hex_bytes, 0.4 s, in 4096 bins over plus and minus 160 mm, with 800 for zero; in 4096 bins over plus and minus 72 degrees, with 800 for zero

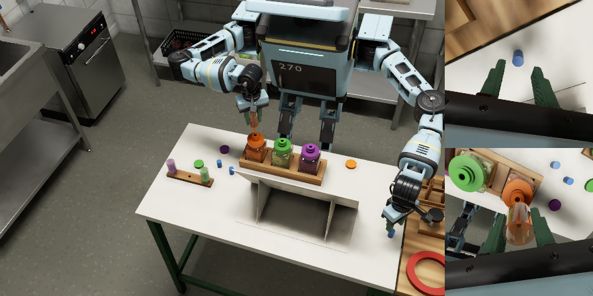R -11 1167 1173, -1 100 0, -97 -1 -25, 35. L 441 1333 784, 1 100 0, -86 0 -51, 39. Base. Camera 1410, -8 74 66, 99 11 0

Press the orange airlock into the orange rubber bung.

8047F281D800800800C43800800800800800800A41800800800
